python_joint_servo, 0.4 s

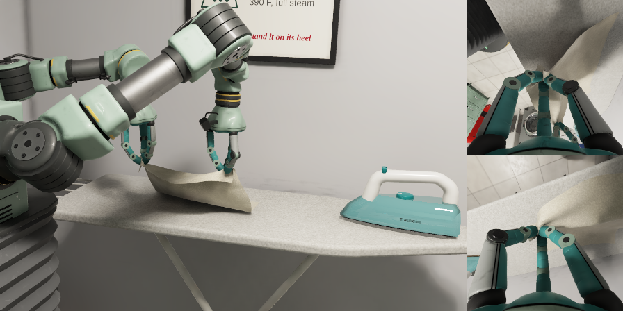R joints -35 137 21 89 -72 83 128, 491 -402 1020, -1 4 -100, 73 68 2, 9, tips 0 -22 143, 5 -7 146, -5 -4 147. L joints 103 -15 -84 56 -118 112 49, 502 -189 1020, 4 -11 -99, 97 23 2, 0, tips 0 4 149, 11 -6 148, -3 -5 149. Torso joints 303. Camera -699 -739 1341, 94 25 -23, 26 -96 3
right.servo_j([-0.619, 2.388, 0.371, 1.562, -1.263, 1.449, 2.235])
right.gripper.move(0.009)
right.move_thumb(0.000, -0.022, 0.143)
right.move_index(0.005, -0.007, 0.146)
right.move_middle(-0.005, -0.004, 0.147)
left.servo_j([1.805, -0.264, -1.474, 0.974, -2.053, 1.961, 0.849])
left.gripper.move(0.000)
left.move_thumb(0.000, 0.004, 0.149)
left.move_index(0.011, -0.006, 0.148)
left.move_middle(-0.003, -0.005, 0.149)
torso.move(0.303)

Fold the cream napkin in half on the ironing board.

right.servo_j([-0.484, 2.429, 0.508, 1.507, -1.372, 1.786, 2.166])
right.gripper.move(0.021)
right.move_thumb(0.000, -0.020, 0.143)
right.move_index(-0.016, -0.009, 0.135)
right.move_middle(0.015, -0.009, 0.135)
left.servo_j([1.990, -0.177, -1.400, 1.044, -1.994, 2.075, 0.824])
left.gripper.move(0.009)
left.move_thumb(0.000, -0.012, 0.139)
left.move_index(-0.007, 0.004, 0.137)
left.move_middle(0.016, 0.009, 0.134)
